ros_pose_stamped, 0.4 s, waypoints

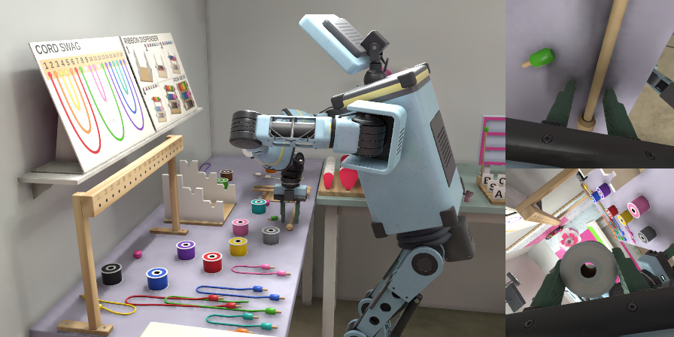R 537 -13 232, -10 97 -22, -34 -24 -91, 57. L 333 94 20, -2 10 -100, -97 -25 0, 37. Base. Camera -261 1578 685, 42 -86 -29, -90 -44 -2
right_pose: {position: {x: 0.5369, y: -0.0132, z: 0.2318}, orientation: {x: -0.774, y: 0.104, z: 0.145, w: 0.608}}
right_gripper: {position: 0.0567}
left_pose: {position: {x: 0.3327, y: 0.0944, z: 0.0195}, orientation: {x: -0.790, y: 0.611, z: 0.038, w: 0.031}}
left_gripper: {position: 0.0365}
base: {forward: 0.0000, left: 0.0000, turn_left: 0.000}

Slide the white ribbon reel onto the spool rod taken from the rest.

right_pose: {position: {x: 0.5367, y: -0.0133, z: 0.2324}, orientation: {x: -0.774, y: 0.104, z: 0.145, w: 0.608}}
right_gripper: {position: 0.0472}
left_pose: {position: {x: 0.3254, y: 0.1260, z: 0.0587}, orientation: {x: -0.789, y: 0.611, z: 0.048, w: 0.038}}
base: {forward: 0.0001, left: 0.0000, turn_left: 0.000}
